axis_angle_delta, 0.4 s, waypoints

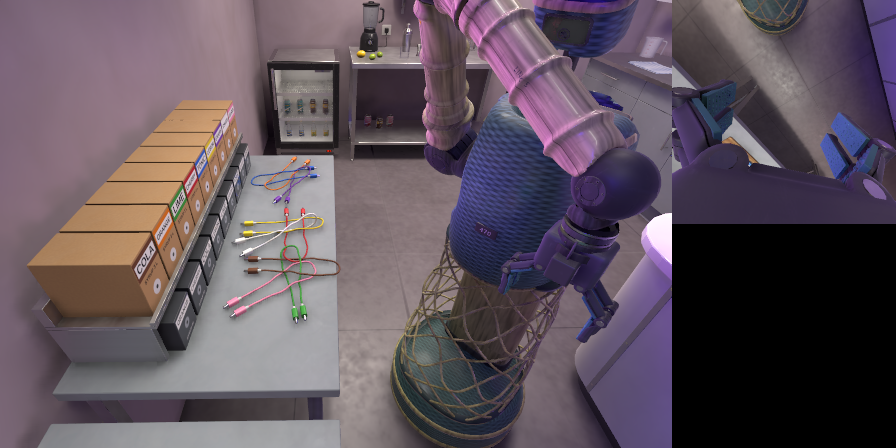R 486 230 1179, 0 0 -100, 0 100 0, 112. Base. Camera 991 285 1637, -53 -59 -61, -75 67 1

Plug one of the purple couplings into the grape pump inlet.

position: 0.0 0.0 0.0; rotation: -0.10 -0.99 0.11 0.1
base: 0.0 0.0 -13.9
